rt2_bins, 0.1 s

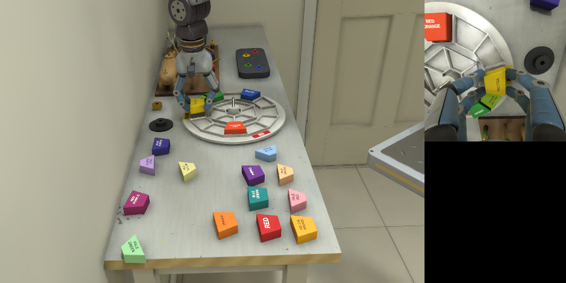R 860 187 53, -1 0 -100, 57 82 -1, 32, tips 19 -24 146, 18 24 146, -18 25 146, -18 -24 146. Base. Camera 14 685 550, 71 -45 -54, -56 -83 -5

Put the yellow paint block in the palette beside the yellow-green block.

0 128 128 127 128 128 128 220 128 128 128 128 128 128 128 128 128 128 128 128 128 128 128
